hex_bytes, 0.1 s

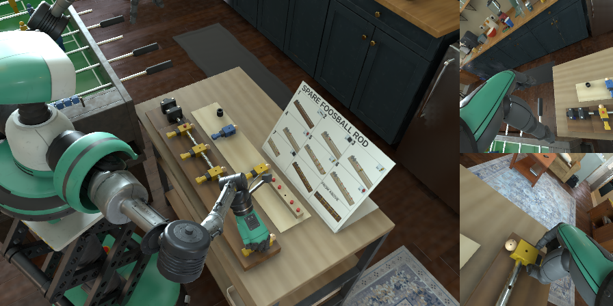R 83 1054 530, 4 100 -1, 52 -3 -85, 15, tips 15 26 124, 15 67 125, 7 45 63, -10 43 56, -22 42 51. L -254 620 1084, 0 100 0, -60 0 -80, 96, tips 15 12 123, 21 -106 124, 4 -106 125, -13 -107 122, -28 -104 102. Base. Camera 1890, 0 77 64, 100 0 0

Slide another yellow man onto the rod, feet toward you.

8037F47FA800800800FFB800800800800800800800800800800800800800800800800800800800800800000800800800800800800800800800800800800800800800800800800
